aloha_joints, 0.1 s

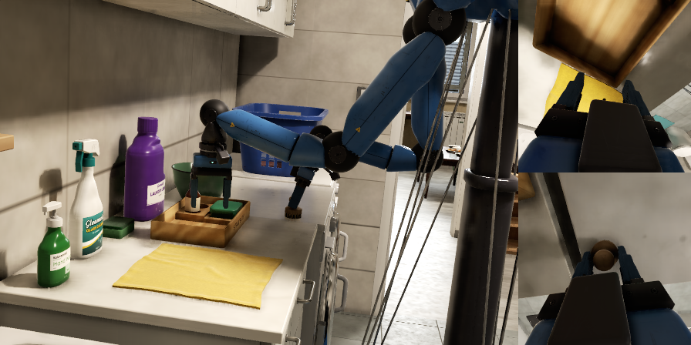R joints 2 -14 116 1 -85 -2, 410 -222 48, 29 0 -96, 0 -100 0, 47. L joints -3 25 82 0 -108 -66, 581 188 118, 0 0 -100, -94 -35 0, 70. Torso joints 780. Base. Camera 213 1625 479, 17 -97 -18, -98 -18 7
[-0.056, 0.439, 1.438, -0.001, -1.877, -1.159, 0.75, 0.027, -0.250, 2.024, 0.009, -1.477, -0.028, 0.50, 0.780, 0.000, 0.000, 0.000]

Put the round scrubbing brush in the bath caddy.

[-0.056, 0.439, 1.437, -0.001, -1.876, -1.159, 0.75, 0.027, -0.249, 2.023, 0.009, -1.477, -0.029, 0.44, 0.780, 0.000, 0.000, 0.000]
